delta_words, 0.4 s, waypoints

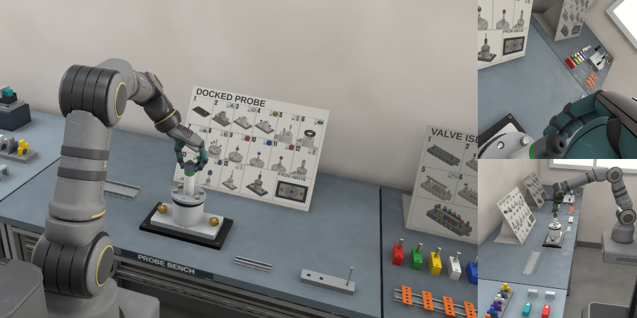R -70 554 950, 0 100 1, 99 0 -14, 19, tips 11 23 104, 21 53 105, 5 56 105. Base. Camera 1592, 5 48 87, 100 -9 0

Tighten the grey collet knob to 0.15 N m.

R left 1 down 1 cw 10 close 15t509515496i499493498m500490496 B500500500
